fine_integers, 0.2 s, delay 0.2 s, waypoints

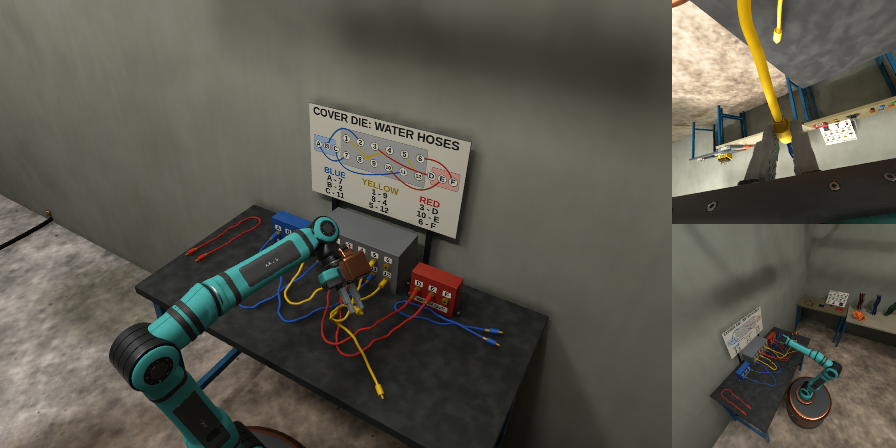R 268 -321 257, -54 -56 -63, 72 -69 0, 17. Base. Camera -718 -495 1220, 80 19 -57, 22 -97 0
26816,-32088,25666,23576,10092,-11297,1650,0,0,0

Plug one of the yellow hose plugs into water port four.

28568,-30481,31516,20528,12746,-10709,4,35,57,-1
